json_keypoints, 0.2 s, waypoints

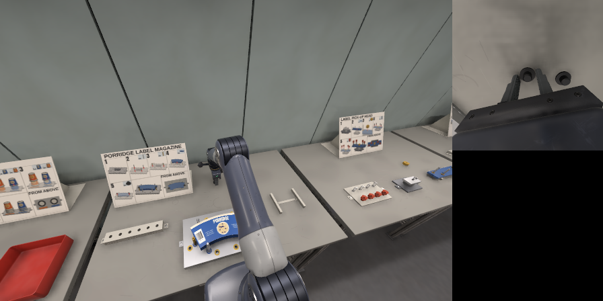R 641 41 875, 0 0 -100, 100 -1 0, 36. Base. Head -14 39. Camera 25 133 1623, 75 -19 -63, -25 -97 0
{"arm": {"points": [640.6, 41.6, 995.3, 613.0, 41.5, 875.2, 668.5, 41.2, 875.3]}, "base": [0.0, 0.0, 0.000], "head": [-0.250, 0.680]}

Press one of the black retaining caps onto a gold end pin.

{"arm": {"points": [640.7, 43.1, 996.8, 613.1, 43.0, 876.8, 668.6, 42.8, 876.9]}, "base": [0.1, -0.2, 0.000]}
